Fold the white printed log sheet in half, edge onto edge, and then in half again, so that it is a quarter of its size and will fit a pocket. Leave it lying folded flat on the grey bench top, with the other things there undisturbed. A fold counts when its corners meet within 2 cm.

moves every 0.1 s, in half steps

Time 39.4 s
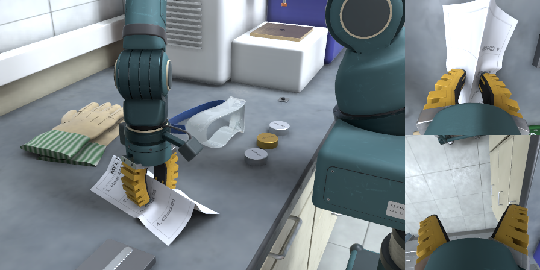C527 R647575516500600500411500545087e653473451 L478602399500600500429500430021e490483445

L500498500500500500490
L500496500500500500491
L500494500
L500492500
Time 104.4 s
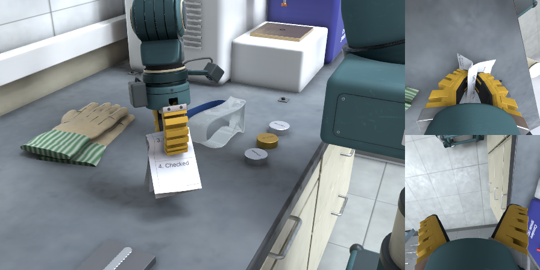C527 R647547516500600500411500545087e653445451 L487584404510597476533474409008e494488484

L499500479423500474500e581620599
L498502480421500473500e582636582
L499506479421502473500e577650554
L499508479423502474500e570650530
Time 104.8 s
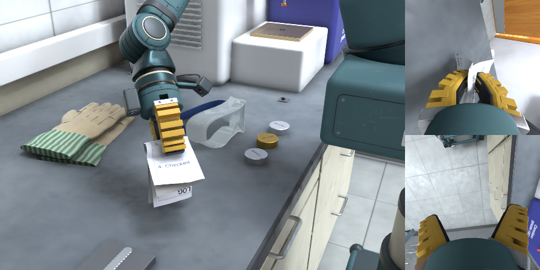C527 R647547516500600500411500545087e653445451 L487584400526566430522425438008e511515501

L500512480428502477500e566654506
L502516484441500479500e560642490
L502514490458500485500e544604483
L500510494475500491500
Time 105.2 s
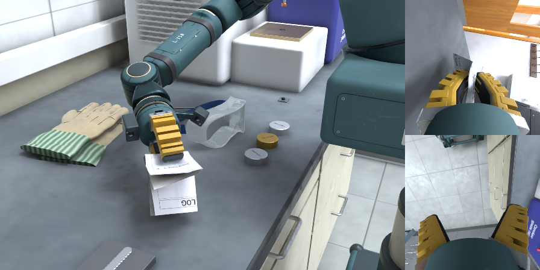C527 R647547516500600500411500545087e653445451 L487587397533526409508403476008e523543500

L502506496489500497500
L501502499
hold
hold
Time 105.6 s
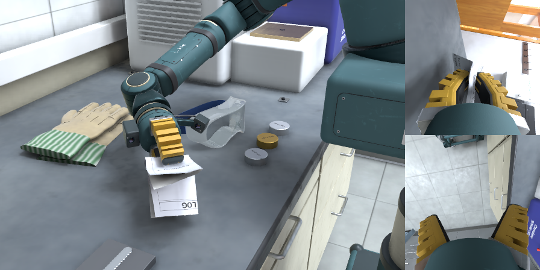C527 R647547516500600500411500545087e653445451 L487587396533521408507402481008e524547499

hold
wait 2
L497514506503500500500
L495528513506500500500
L493532518513500505500
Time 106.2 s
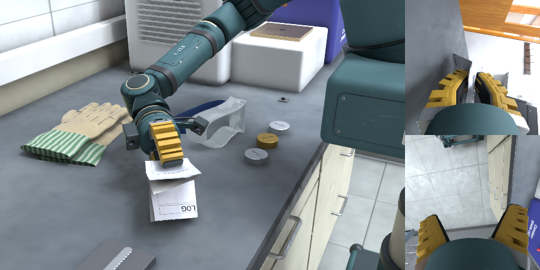C527 R647547516500600500411500545087e653445451 L487590398533523408507403479008e524547499

L492530524522500509500
L491526528538500514500
L489524532551500518500
L489522529558500520500
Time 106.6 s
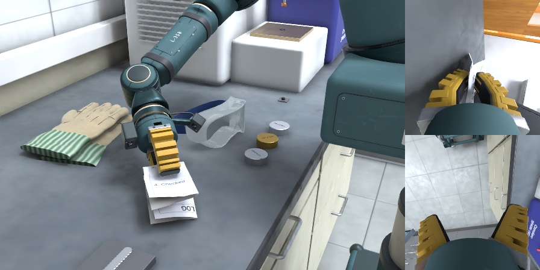C527 R647547516500600500411500545087e653445451 L485596404530548418516413454008e517533502

L490520527563500523500e417362474
L491516522565498524500e411360453
L494514520563498523500e401358417
L495512515558500520500
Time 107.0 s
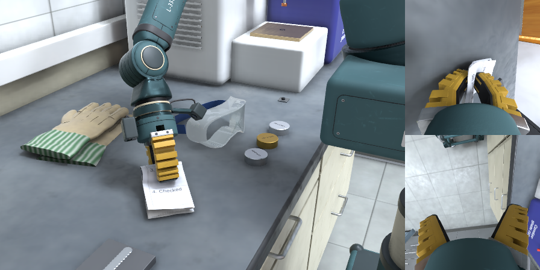C527 R647548516500600500411500545087e653445451 L483601409519584450529446421008e498504491

L494508511551500518500
L497508508548500518500e440432397
L497506506543500517500e463478433
L497506503538502514500
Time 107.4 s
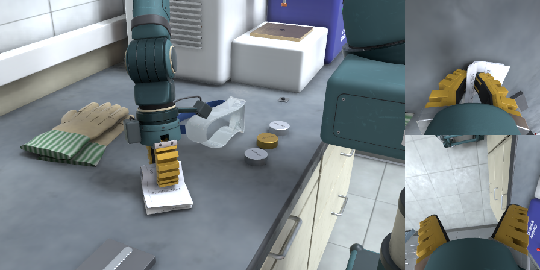C527 R647547516500600500411500545087e653445451 L482602410507598482534480408008e485487471

L497504500524502508500
hold
L500500500501500501500
hold
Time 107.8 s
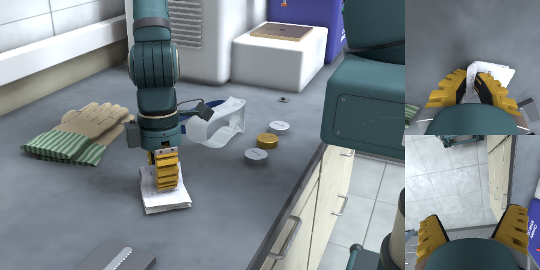C527 R647547516500600500411500545087e653445451 L482603410503600492534491406008e483488467

hold
L500500503503500500513
L497498506504500502527
L496498510506500503500
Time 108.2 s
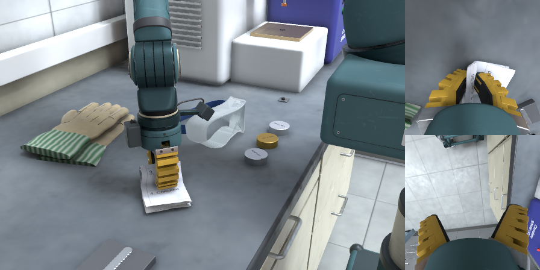C527 R647547516500600500411500545087e653445451 L482603411503600493534493406012e483488467

L495496513508500503530
L495498515508500503500
L494498514508500503500
L497500511
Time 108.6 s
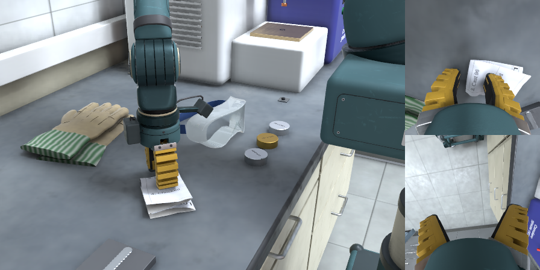C527 R647547516500600500411500545087e653445451 L481602414500600499534499406043e483486466

L498500507
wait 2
L500500500
hold
L500498500500500500486
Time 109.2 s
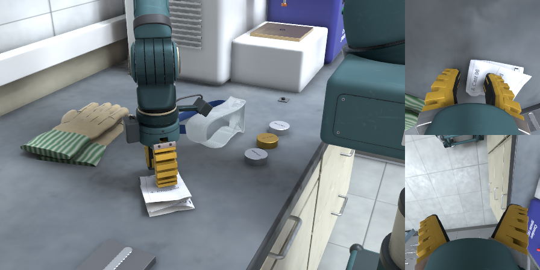C527 R647547516500600500411500545087e653445451 L481602415500600500534500406043e483486466

L499492501
L499484501500500500470
L501482499
L504486493
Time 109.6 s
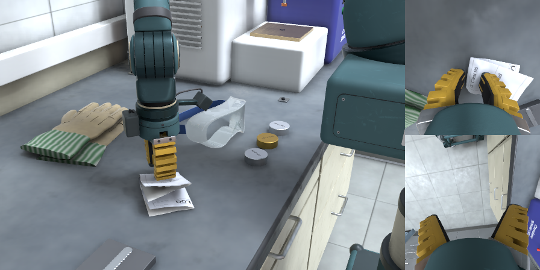C527 R647547516500600500411500545087e653445451 L481599415500600500534500406017e484483466

L505496487
L503504483
L503514486494500497500
L503522492490500496500
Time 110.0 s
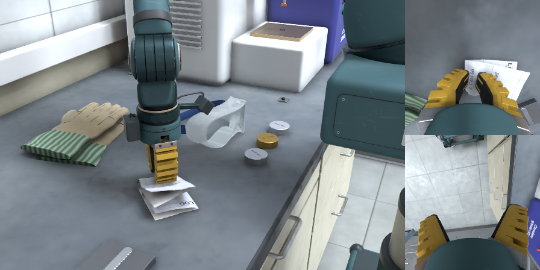C527 R647547516500600500411500545087e653445451 L481600412501600497534497406015e483485465

L503530497487500495500
L503530497487500495500
L500520497492500497497
L500504500497500500500
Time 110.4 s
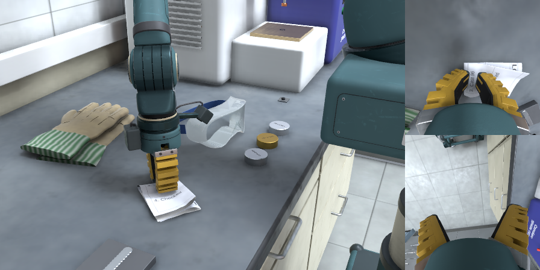C527 R647547516500600500411500545087e653445451 L482605412504600491534490406015e483490468

L499490501504500502500
L497474506508500503500
L494458514513500505500
L492452524513500505500
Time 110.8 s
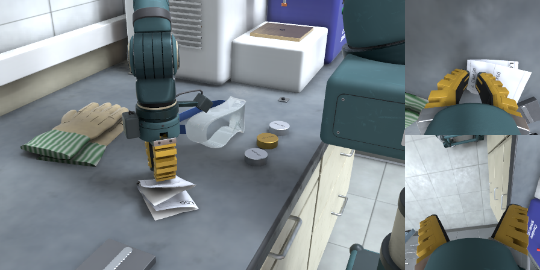C527 R647547516500600500411500545087e653445451 L481598414501600497534497406014e484484467

L488454537508500503500
L482460548
L482472551
L485482545
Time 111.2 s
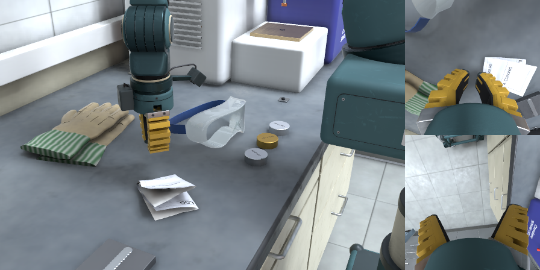C527 R647547516500600500411500545087e653445451 L477591424500600500534500406014e489472469

L490492527
hold
hold
hold
hold
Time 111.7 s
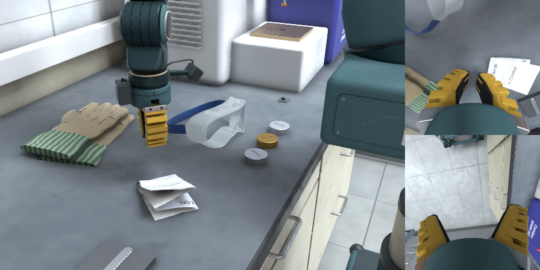C527 R647547516500600500411500545087e653445451 L477590426500600500534500406014e491470470

L515496478500498500500
L531494451500496500500
L546496426500496500500
L551502412500494500500e463526455
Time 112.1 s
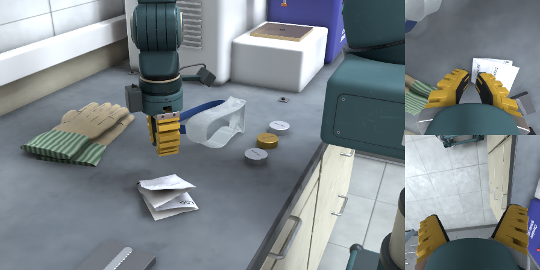C527 R647547516500600500411500545087e653445451 L484589414500600500536500407014e488472466

L554510409500492500500
L550520416500490500500
L535538444
L513552476
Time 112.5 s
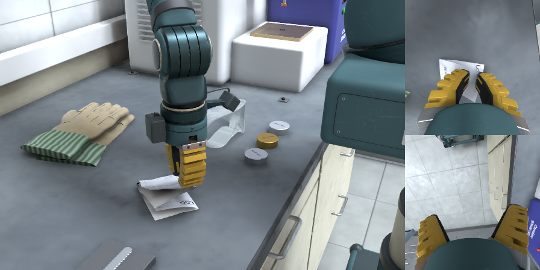C527 R647547516500600500411500545087e653445451 L492595400500600500541500409014e479483457

L504554493
L503546494
L502536496
L500528500
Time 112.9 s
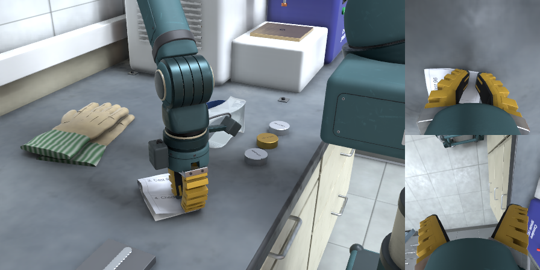C527 R647547516500600500411500545087e653445451 L493604398500600500541500409014e476495456

L500516503
L500506503
L499494501
L500478503
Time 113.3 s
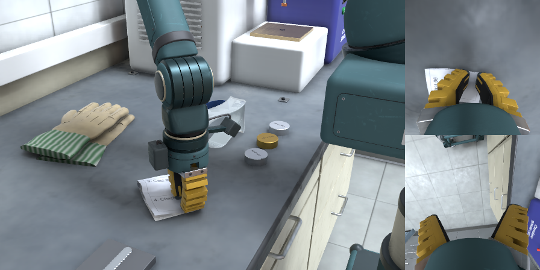C527 R647547516500600500411500545087e653445451 L493604399500600500541500409014e477496456

L498462504
L497452506
L497446506
L496446510500500500503e520432500
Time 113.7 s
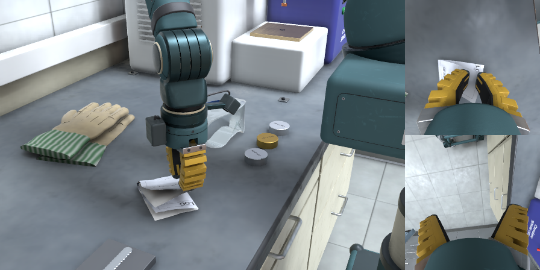C527 R647547516500600500411500545087e653445451 L492593400500600500541500409014e479485457

L484466527
L471494545501500499510
L462514559
L463522557
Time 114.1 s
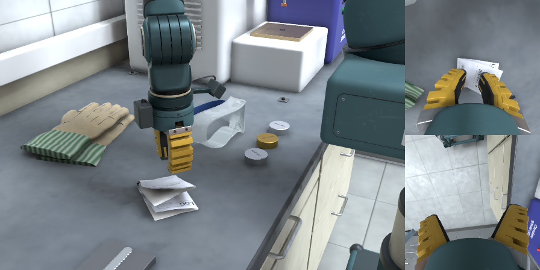C527 R647547516500600500411500545087e653445451 L486592410501600500541500409026e483477461

L478516538
hold
hold
L500500500
hold
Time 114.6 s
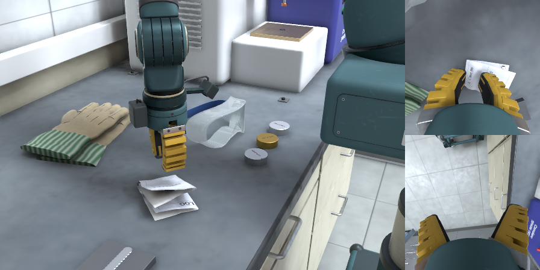C527 R647547516500600500411500545087e653445451 L484594413501600500541500409026e484477464

hold
hold
L480504488500496500500
L462508481499494501500
L469518482
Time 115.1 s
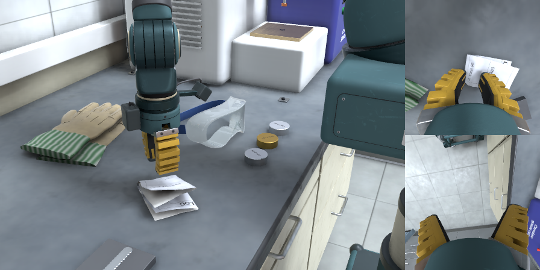C527 R647547516500600500411500545087e653445451 L480594411500600500543500410026e483479462

L486526491500498500500
L497532494
L502534493
L503536494
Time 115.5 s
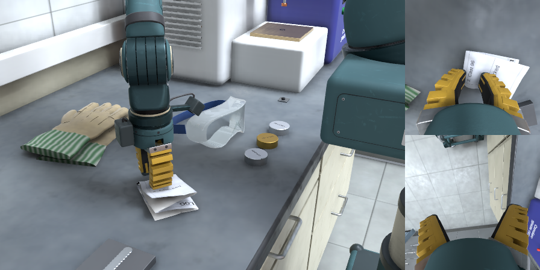C527 R647547516500600500411500545087e653445451 L479601409500600500544500410026e481486461

L501534499500500500496
L500520500500500500504
hold
L501508499500500500508
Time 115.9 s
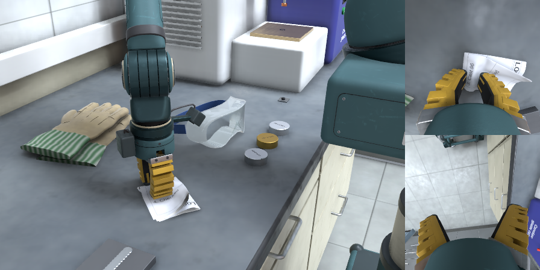C527 R647547516500600500411500545087e653445451 L479605409500600500544500410023e480490461

L500508500500500500504
L500506503
L498506504500500500490
L497506506
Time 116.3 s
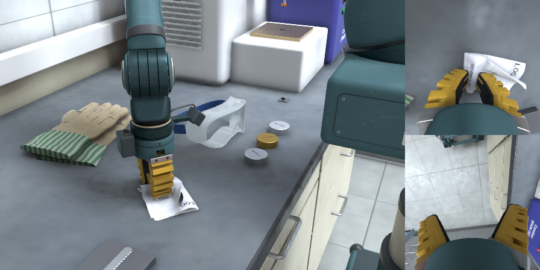C527 R647547516500600500411500545087e653445451 L479605409500600500544500410016e480490461

hold
L497506506
L497506506
L497506506
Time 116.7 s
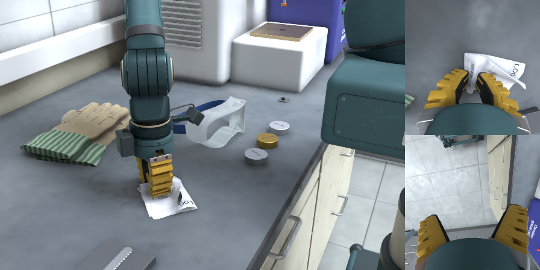C527 R647547516500600500411500545087e653445451 L478605409500600500544500410015e480489462

hold
hold
hold
L498496504
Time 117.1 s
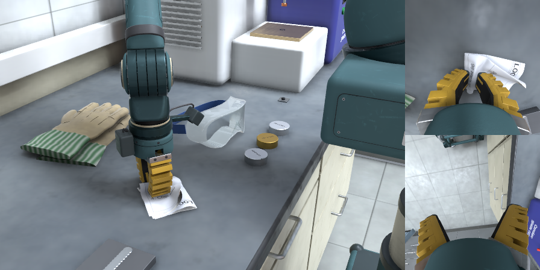C527 R647547516500600500411500545087e653445451 L478605410500600500544500410015e480489462

L498486504500500500509
L498472504500500500500
L498460507
L498456513
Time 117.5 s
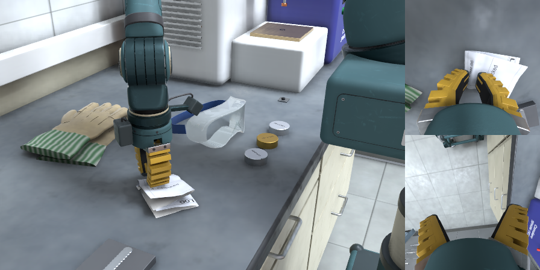C527 R647547516500600500411500545087e653445451 L478599411500600500544500410018e482483462

L500460520
L499470525
L504482530
L504492518
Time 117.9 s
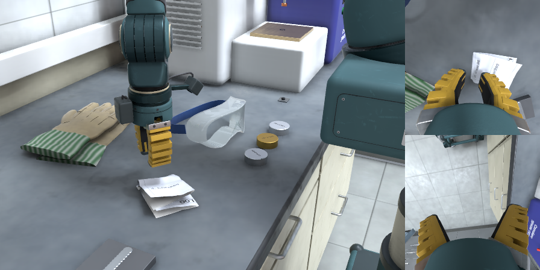C527 R647547516500600500411500545087e653445451 L478593416500600500544500410026e486475465

hold
hold
L521510496500498500494
L540520492500494500500
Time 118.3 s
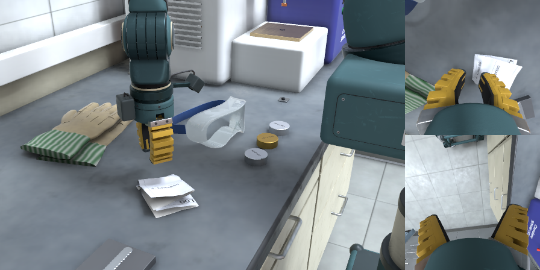C527 R647547516500600500411500545087e653445451 L480593416500600500545500410026e486475465

L536526491
L520528492e486530494
L509532495e486532494
L504534496e489538503
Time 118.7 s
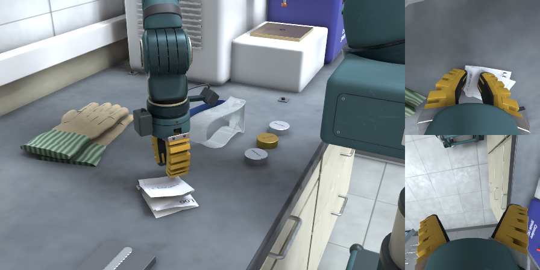C527 R647547516500600500411500545087e653445451 L485599415500600500546500411022e483482465

L503536497
L501532499500500500493
L500520500
hold
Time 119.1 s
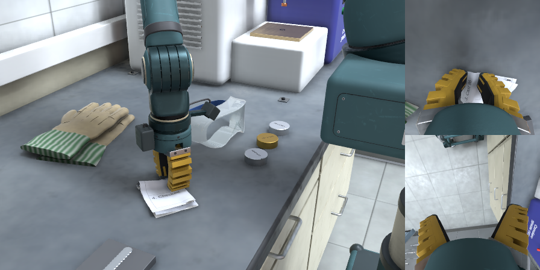C527 R647547516500600500411500545087e653445451 L486605414500600500547500411021e482489466

L499508501500500500490
hold
L501506501501500499492
L501506501501500499495
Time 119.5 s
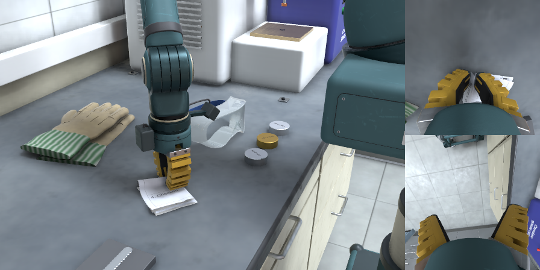C527 R647547516500600500411500545087e653445451 L485605414500600500547500412008e482489466

L500506503
L498506504
L497506506
hold
